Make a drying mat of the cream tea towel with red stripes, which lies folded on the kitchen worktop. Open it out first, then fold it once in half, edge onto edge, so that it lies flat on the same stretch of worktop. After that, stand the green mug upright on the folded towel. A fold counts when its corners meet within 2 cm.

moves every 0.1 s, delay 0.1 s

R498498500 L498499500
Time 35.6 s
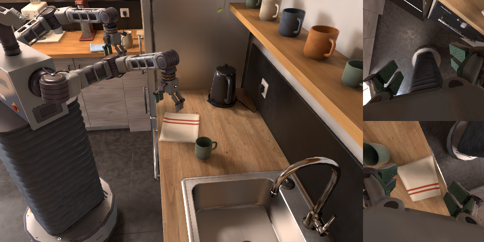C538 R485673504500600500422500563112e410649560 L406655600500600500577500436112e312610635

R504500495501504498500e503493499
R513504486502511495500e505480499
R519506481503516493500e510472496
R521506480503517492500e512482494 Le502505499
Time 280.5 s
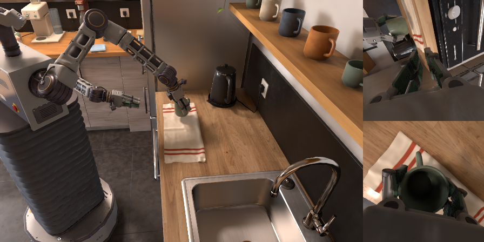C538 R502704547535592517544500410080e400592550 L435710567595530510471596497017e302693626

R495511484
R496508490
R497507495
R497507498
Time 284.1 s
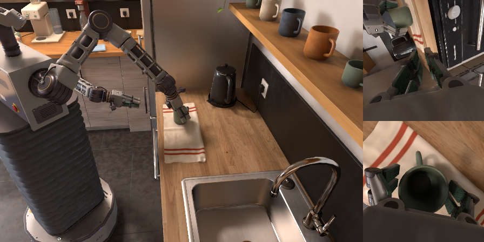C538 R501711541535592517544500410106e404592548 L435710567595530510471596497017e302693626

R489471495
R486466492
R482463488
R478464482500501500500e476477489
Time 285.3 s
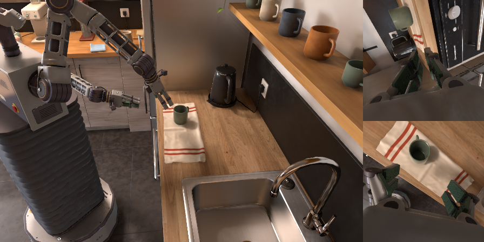C538 R478676521536592517543500410106e376565529 L435710567595529510471596497017e302693626

R496496497
hold
hold
hold
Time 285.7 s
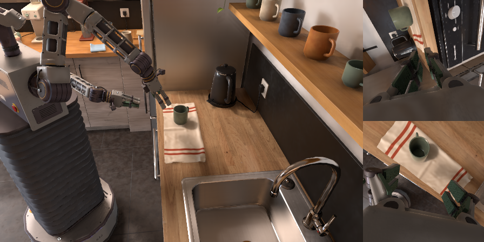C538 R476675519535592517543500410106e375563527 L435710567595530510471596497017e302693626

hold
hold
hold
hold
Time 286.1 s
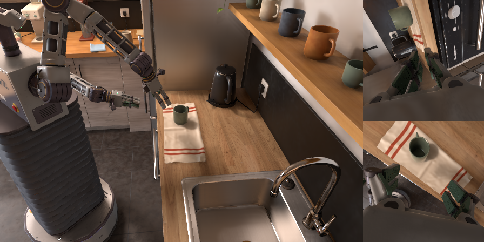C538 R476675519535592517543500410106e374563527 L435710567595530510471596497017e302693626

hold
hold
hold
hold
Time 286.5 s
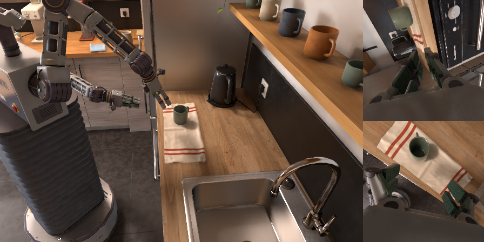C538 R476675519535592517543500410106e375563527 L435710567595530510471596497017e302693626

done
